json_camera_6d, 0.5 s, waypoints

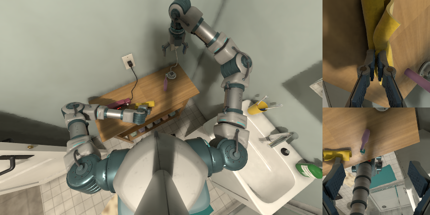R 71 -293 659, 0 36 93, 99 -13 5, 96. L -113 -5 870, 3 -26 96, 4 -96 -26, 3. Base. Head -8 69. Camera 1665, 0 -36 -93
{"right": {"position": [0.071, -0.293, 0.659], "rotation": [-0.143, -0.922, 0.359, 0.990, -0.134, 0.050], "gripper": 0.096}, "left": {"position": [-0.113, -0.005, 0.870], "rotation": [-0.999, -0.047, 0.022, 0.040, -0.964, -0.263], "gripper": 0.003}, "base": [0.000, 0.000, 0.000], "head": [-0.144, 1.200]}

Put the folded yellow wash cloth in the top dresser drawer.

{"right": {"position": [0.071, -0.293, 0.659], "rotation": [-0.143, -0.922, 0.359, 0.990, -0.134, 0.049], "gripper": 0.096}, "left": {"position": [-0.113, 0.000, 0.865], "rotation": [-1.000, -0.015, 0.009, 0.012, -0.957, -0.291], "gripper": 0.017}, "base": [0.000, 0.000, 0.000], "head": [-0.144, 1.200]}
